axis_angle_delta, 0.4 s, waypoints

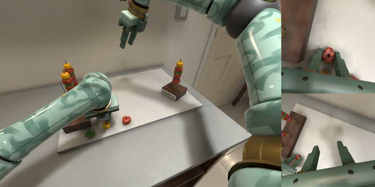R 645 -326 250, 40 15 -90, 34 -94 0, 44. L 537 -132 30, 42 -11 -90, -26 -96 0, 29. Base. Head -37 39. Camera 189 -52 402, 62 -47 -62, -61 -80 0

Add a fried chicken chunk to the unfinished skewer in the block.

right position: 0.0 0.0 0.0
left position: 1.0 4.7 14.8; gripper: 2.4
